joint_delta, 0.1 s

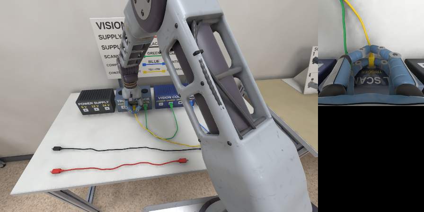R joints -24 42 94 3 46 -69, 816 252 888, -5 1 -100, -2 100 2, 0, tips 18 -7 146, 18 4 145, -18 13 145, -18 -13 145. Torso joints 416. Base. Head -7 43. Camera 291 180 1392, 73 -9 -68, -12 -99 0

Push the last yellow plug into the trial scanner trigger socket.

R500500501500499500528t501482501i500521502m500510502r500489501 B500500500 E500500
